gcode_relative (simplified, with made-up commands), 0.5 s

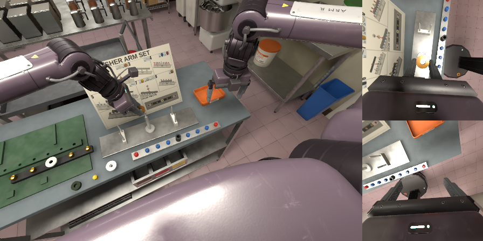R 419 -333 1022, -1 0 -100, -26 -97 0, 110. L 516 -15 990, 1 -37 -93, -100 -2 0, 33. Base. Camera 120 -29 1478, 49 -21 -85, -39 -92 0

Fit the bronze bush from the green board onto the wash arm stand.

T1 G91 G1 X-0.1 Y0.3 Z0.2
T2 G91 G1 X1.9 Y-14.0 Z-24.6 A0.2 B0.1 C-1.2 S0.0
